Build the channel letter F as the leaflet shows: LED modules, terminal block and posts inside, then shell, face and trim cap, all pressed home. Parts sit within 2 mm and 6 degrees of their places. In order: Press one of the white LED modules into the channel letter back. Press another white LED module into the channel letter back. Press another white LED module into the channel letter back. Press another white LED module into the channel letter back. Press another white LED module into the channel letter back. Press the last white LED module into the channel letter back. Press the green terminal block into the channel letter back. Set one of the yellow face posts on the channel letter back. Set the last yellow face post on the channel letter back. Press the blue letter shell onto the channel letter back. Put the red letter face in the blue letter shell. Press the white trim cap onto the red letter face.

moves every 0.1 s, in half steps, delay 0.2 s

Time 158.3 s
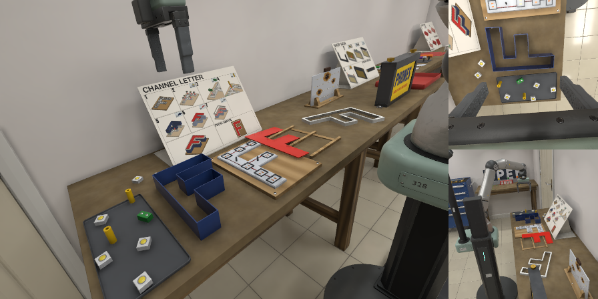C527 R474515367500600500562500422110e562439354

hold
R498504497
R494508492500504500494
R489518485500506500500
R485528479500508500492
R478540469500512500500
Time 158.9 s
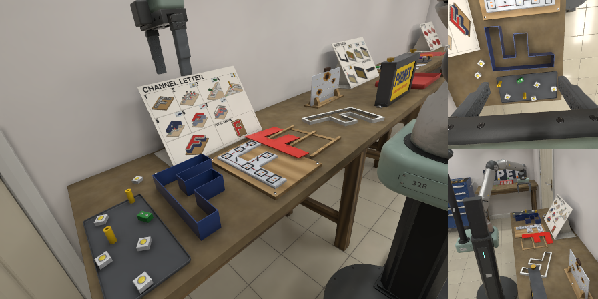C527 R473515366500600500561500421104e561439354

R472548461500516500492
R468554456500518500500
R467560455500520500491
R466562453500520500500
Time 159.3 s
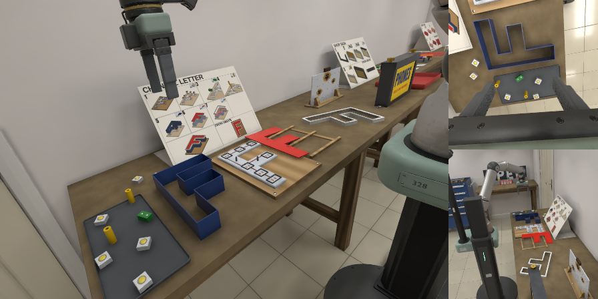C527 R468524359500600500554500416088e555442352

R466562453500520500492
R466564453500520503500
R464566454500520503491
R465566456500520500500
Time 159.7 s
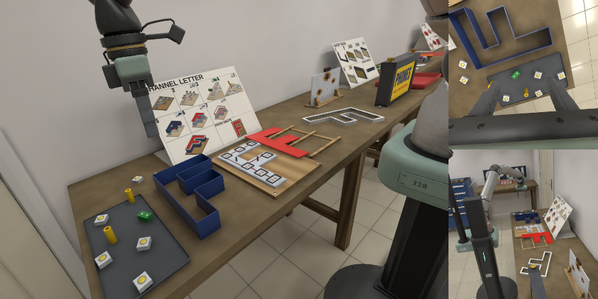C527 R460539348501600500538500408071e546449348

R468568456500520500492
R471570460500518500500
R472572461500520500493
R475572466500520500500
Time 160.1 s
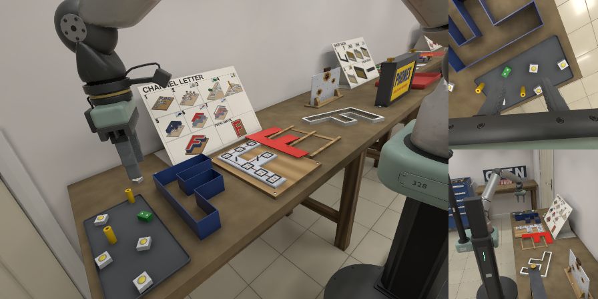C527 R452554338500600500524500403054e536458342

R482568471500516503495
R489562481500510503500
R493552488
R496540495500502500500
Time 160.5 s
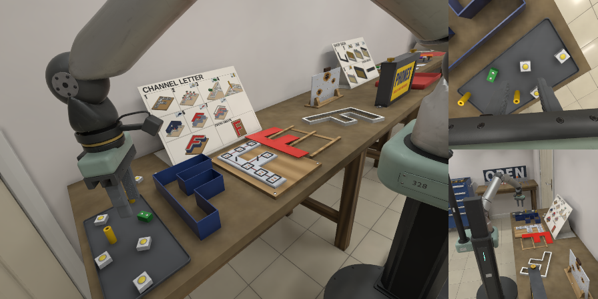C527 R448570331500600500510500401042e528469337

R500526500
R500516500
R500506500500500500497
R500500500500500500497
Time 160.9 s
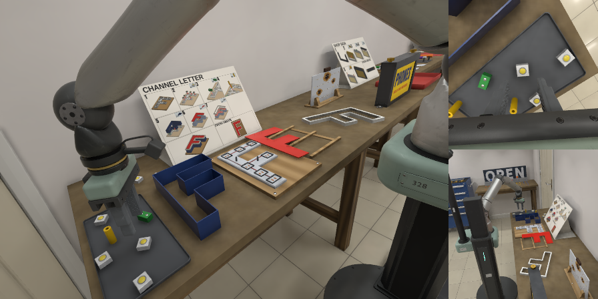C527 R447578330500600500509500400042e525474336

hold
hold
hold
R500506500
R500512500
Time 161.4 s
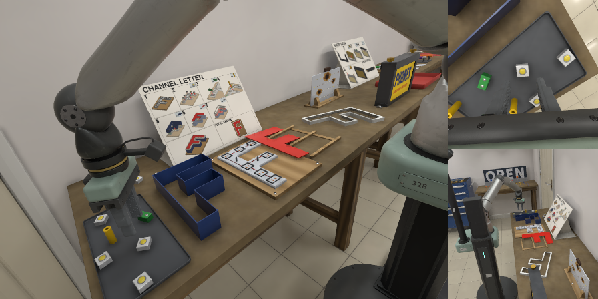C527 R447579329500600500509500400039e525474336

R501522502
R501530502
R501538502
R500542500
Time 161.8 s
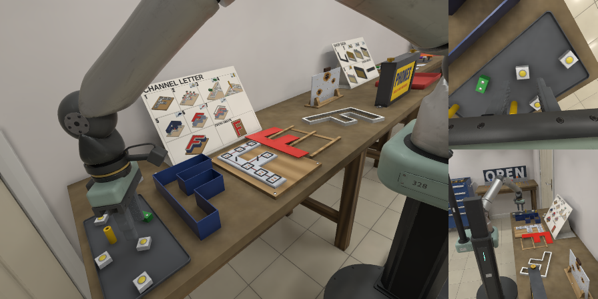C527 R447582330500600500509500400039e524476336

R501540502500498500500
R501532502
R500522500
R500516500
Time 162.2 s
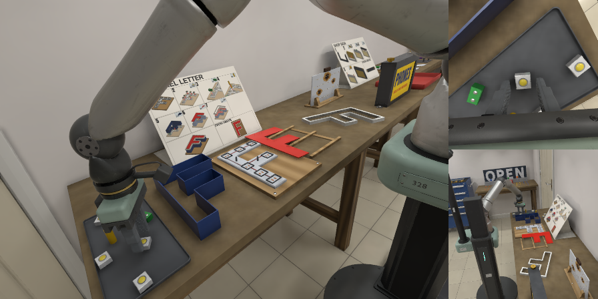C527 R447590330500600500509500400039e522480336

hold
hold
R500500500500500500476
hold
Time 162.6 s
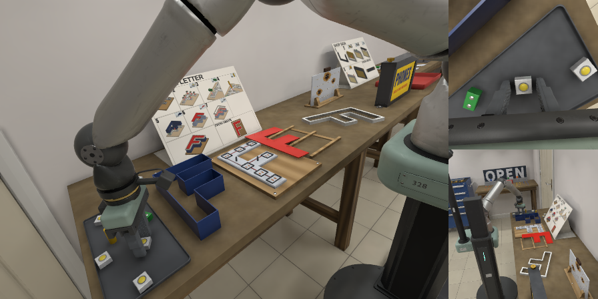C527 R447594330500600500510500400039e521482336

hold
hold
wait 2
R500490500
R500480500
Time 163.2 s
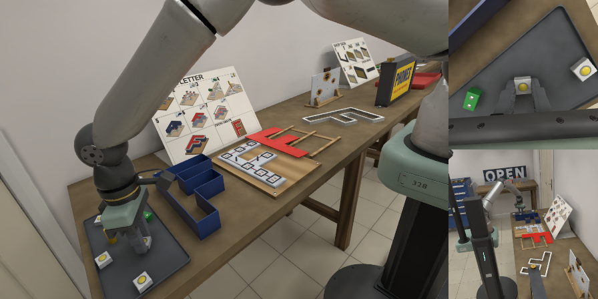C527 R447594330500600500510500400023e521482336

R500466500
R503452500
R513438508500498500500
R525434517500494500500
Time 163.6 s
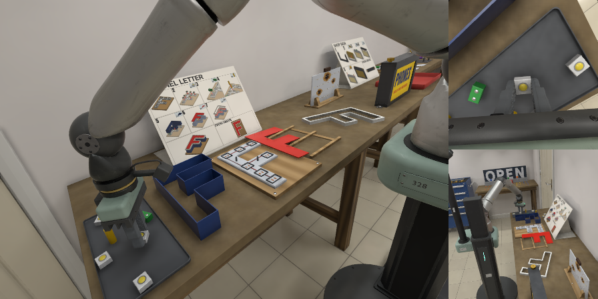C527 R447588330500600500510500400023e522480336

R544446533500488500500
R563462546500482500500
R573480553500480500500
R576494553499480498500
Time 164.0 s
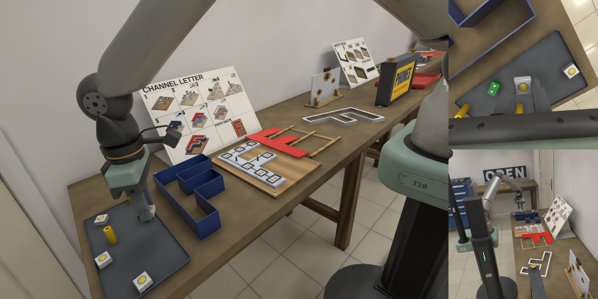C527 R453576334500600500515500401023e529468338

R574500555500482497500
R576500556502482499500
R576500556500482500500
R576500556500480500500
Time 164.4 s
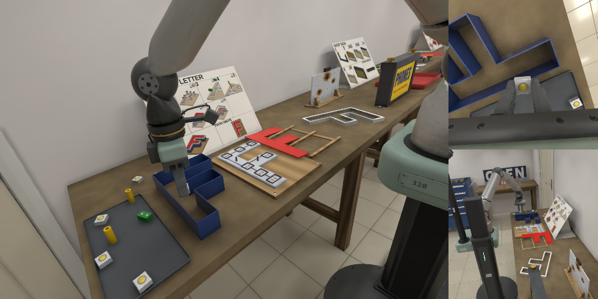C527 R470574346500600500529500404023e538456346

R576502556502480499500
R576502553502482499500
R576500556499482498500
R576498556499482498500
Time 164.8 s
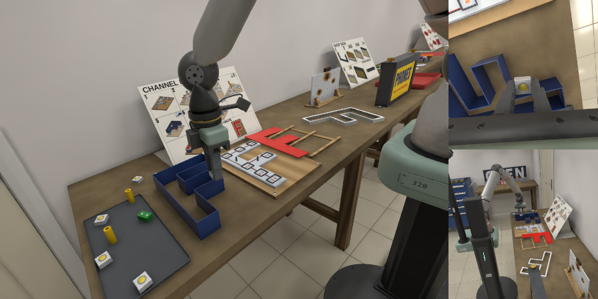C527 R489574360500600500545501411023e548448353

R576500556500482500500
R575504552500482500500
R566518546500486500500
R554532540502490499500
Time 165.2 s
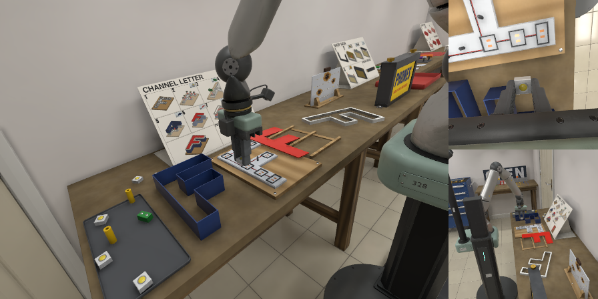C527 R506574373499600500557500418023e557442361

R533542525
R515544514
R506538505
R501526502
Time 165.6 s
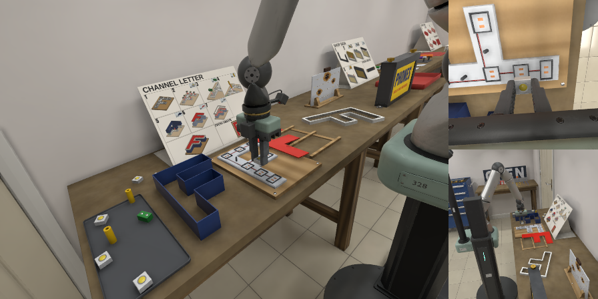C527 R516581380500600500562500422023e559443366

R500512500
hold
hold
R500502500
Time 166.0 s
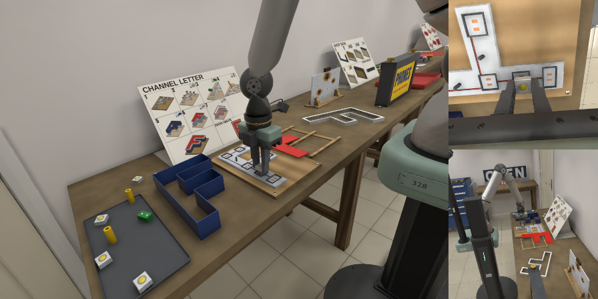C527 R516586381500600500562500422023e554446368

R498504501
R498506501
R500508503
R500508503
R500506503
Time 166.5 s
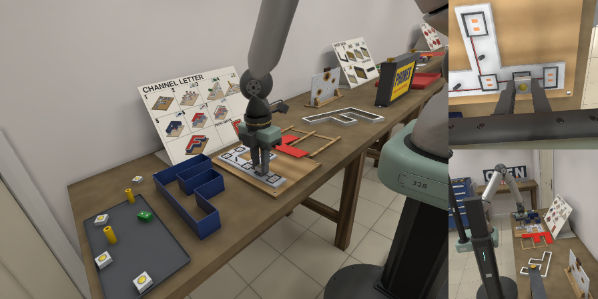C527 R516587381500600500562500422023e554447369

hold
hold
hold
hold
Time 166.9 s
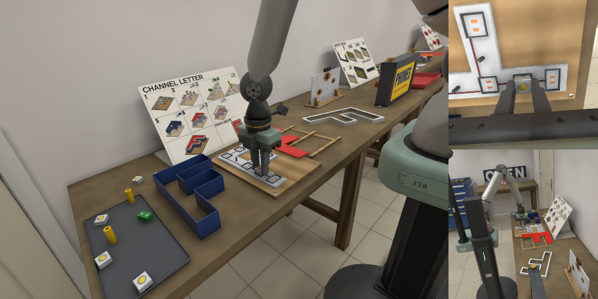C527 R516588381500600500562500422023e553448369

R500502500
R500504500
R499506498
R499506498
R500504500
R500506500
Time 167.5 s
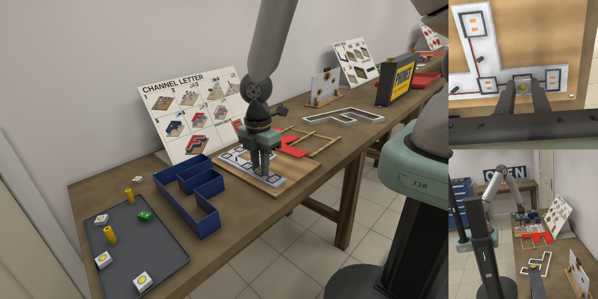C527 R516589381500600500562500422023e552448369

R500508500
hold
R500510500
hold
R500512500
hold
R500514500
hold
R500500500500500500500
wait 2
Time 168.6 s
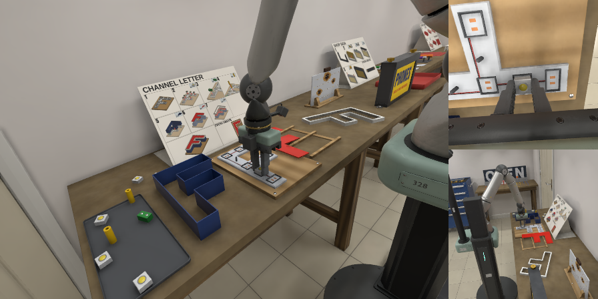C527 R516589381500600500562500422023e552448370

hold
hold
hold
R500502500
hold
R500504500
R500506500
R500508500
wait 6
R500504500
R500500500500500500515
R501500502500500500508
hold
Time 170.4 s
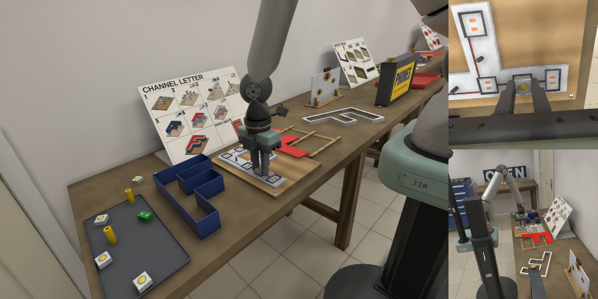C527 R516589381500600500562500422023e552448370

R500500500
hold
R501498502
R502498503
hold
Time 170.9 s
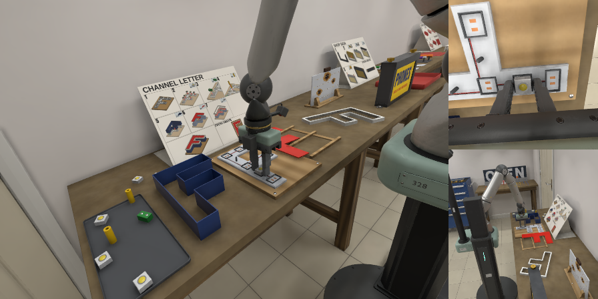C527 R516589381500600500562500422031e552448370

hold
R500500500500500500484
hold
hold
hold
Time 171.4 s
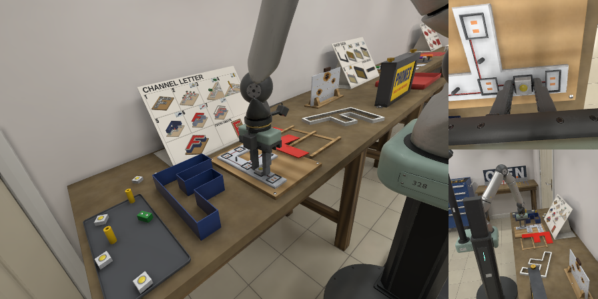C527 R516589381500600500562500422031e553448370

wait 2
R500502500
R500506500
R500508500
R500508500
hold
